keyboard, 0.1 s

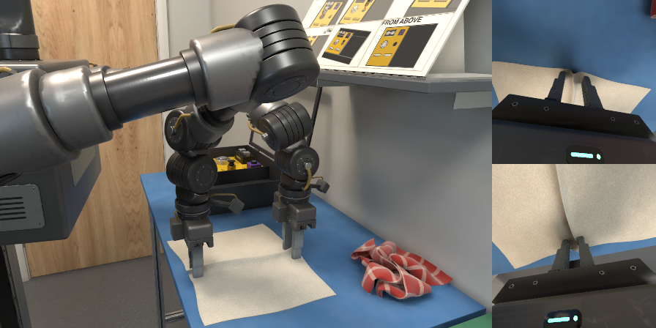R -98 420 635, 1 100 0, 36 0 -93, 18. L 106 420 713, 0 100 0, 36 0 -93, 32. Base. Camera 434, 0 30 95, 100 -1 0

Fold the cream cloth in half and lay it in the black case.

R> x7 L> w1 x8
